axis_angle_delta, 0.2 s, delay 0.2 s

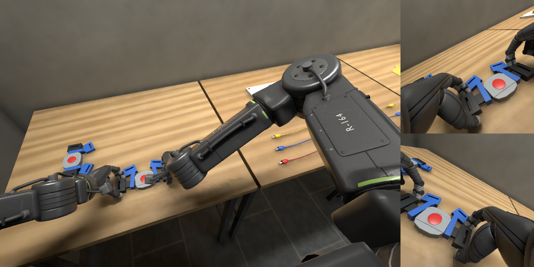R 454 -15 815, 3 23 -97, 100 -6 1, 46, tips 12 10 105, 20 70 105, 5 68 106, -8 34 55, -18 33 50. L 455 126 815, -3 -33 -94, -100 6 1, 45, tips 12 -10 105, 20 -67 105, 6 -68 105, -8 -34 55, -18 -33 49. Base. Camera 129 -22 1342, 64 -20 -74, -29 -96 0

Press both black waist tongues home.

right position: 0.3 -0.5 0.1; gripper: 4.6; thumb: 0.0 0.0 0.0; index: 0.0 -0.1 0.0; middle: 0.0 0.0 0.0; ring: 0.0 0.0 0.0; little: 0.0 0.0 0.0
left position: 0.1 0.3 0.0; gripper: 4.5; thumb: 0.0 0.0 0.0; index: 0.0 -0.1 0.0; middle: 0.0 0.0 0.0; ring: 0.0 0.0 0.0; little: 0.1 0.0 0.0
base: 0.0 0.0 0.0
